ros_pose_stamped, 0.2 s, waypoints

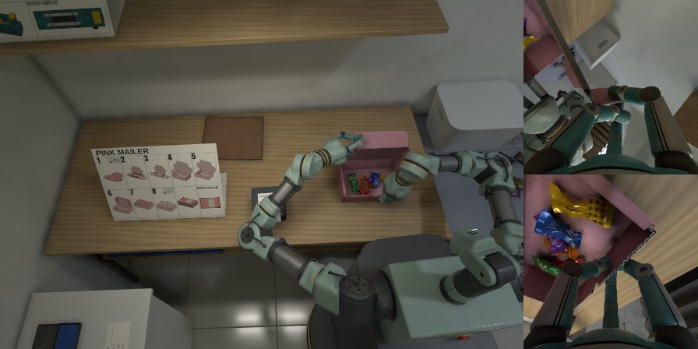R 405 -27 45, 5 11 -99, -100 2 -5, 0, tips 0 -8 145, 4 4 145, -5 4 145. L 555 71 208, 44 -87 -20, 89 41 20, 22, tips 0 4 140, -32 5 116, -21 2 143. Base. Camera -106 439 1192, 50 -2 -86, -11 -99 -4
right_pose: {position: {x: 0.4049, y: -0.0265, z: 0.0451}, orientation: {x: -0.701, y: 0.711, z: 0.020, w: 0.058}}
right_gripper: {position: 0.0000}
right_thumb: {thumb_x: 0.0000, thumb_y: -0.0083, thumb_z: 0.1449}
right_index: {index_x: 0.0043, index_y: 0.0043, index_z: 0.1448}
right_middle: {middle_x: -0.0051, middle_y: 0.0036, middle_z: 0.1451}
left_pose: {position: {x: 0.5550, y: 0.0707, z: 0.2077}, orientation: {x: 0.470, y: 0.615, z: -0.275, w: 0.570}}
left_gripper: {position: 0.0223}
left_thumb: {thumb_x: 0.0000, thumb_y: 0.0039, thumb_z: 0.1395}
left_index: {index_x: -0.0315, index_y: 0.0053, index_z: 0.1163}
left_middle: {middle_x: -0.0214, middle_y: 0.0018, middle_z: 0.1432}
base: {forward: 0.0000, left: 0.0000, turn_left: 0.000}

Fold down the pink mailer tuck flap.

right_pose: {position: {x: 0.4051, y: -0.0262, z: 0.0334}, orientation: {x: -0.696, y: 0.716, z: 0.023, w: 0.050}}
right_gripper: {position: 0.0388}
right_thumb: {thumb_x: 0.0000, thumb_y: 0.0191, thumb_z: 0.1251}
right_index: {index_x: -0.0275, index_y: -0.0157, index_z: 0.1129}
right_middle: {middle_x: 0.0265, middle_y: -0.0158, middle_z: 0.1132}
left_pose: {position: {x: 0.5607, y: 0.0729, z: 0.1853}, orientation: {x: 0.475, y: 0.607, z: -0.257, w: 0.583}}
left_gripper: {position: 0.0110}
left_thumb: {thumb_x: 0.0000, thumb_y: -0.0063, thumb_z: 0.1339}
left_index: {index_x: -0.0146, index_y: 0.0085, index_z: 0.1333}
left_middle: {middle_x: 0.0105, middle_y: 0.0057, middle_z: 0.1266}
base: {forward: 0.0000, left: -0.0001, turn_left: 0.000}
